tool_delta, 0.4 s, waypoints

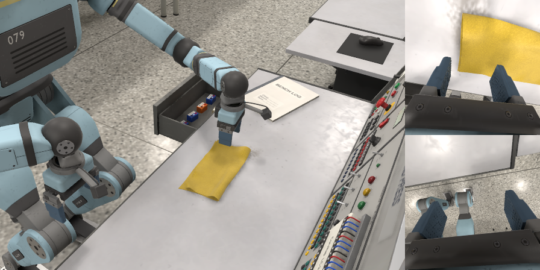R -253 698 660, 0 100 0, -50 0 -86, 94. L 109 797 1035, 0 100 0, -40 0 -92, 64. Camera 1021, 2 61 79, 100 -3 0

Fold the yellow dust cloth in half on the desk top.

R500500500 L503487501501500495500
